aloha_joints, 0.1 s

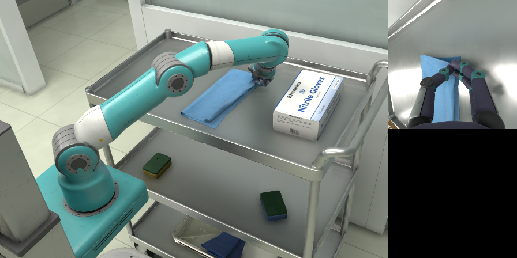R joints 37 56 41 12 92 29, 588 -222 879, 46 42 -78, -5 -87 -49, 0, tips 0 -3 122, 10 4 123, -10 4 124. Torso joints 409. Camera -414 -735 1604, 62 48 -63, 55 -83 -10
[0.644, 0.982, 0.723, 0.204, 1.607, 0.498, 0.00, 0.000, -0.003, 0.122, 0.010, 0.004, 0.123, -0.010, 0.004, 0.124, 0.409]

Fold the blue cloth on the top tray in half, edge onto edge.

[0.644, 0.983, 0.721, 0.203, 1.608, 0.498, 0.19, 0.000, -0.019, 0.122, 0.010, 0.018, 0.123, -0.010, 0.018, 0.123, 0.409]
